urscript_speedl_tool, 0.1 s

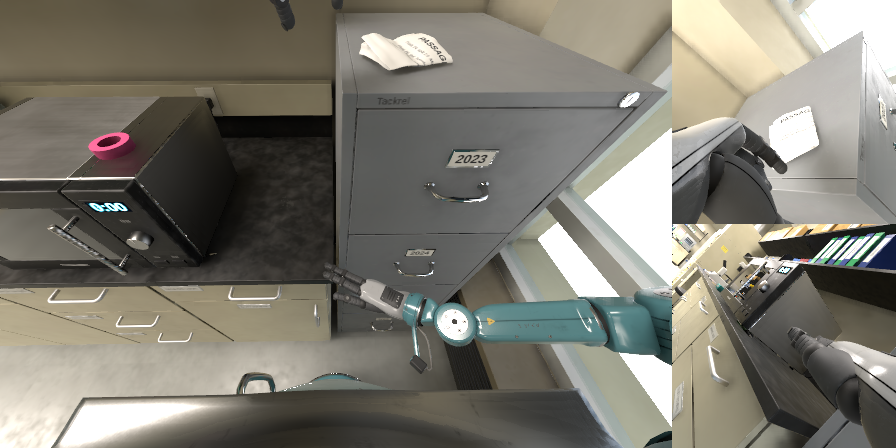R 41 535 204, -49 82 30, -70 -57 43, 27, tips 55 105 74, 27 143 97, 5 150 106. L -27 40 364, 10 99 9, -72 14 -68, 40, tips 15 -9 124, 15 -85 126, 7 -43 75. Camera 1449, 0 78 63, 100 0 0

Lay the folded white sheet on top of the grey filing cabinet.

halt
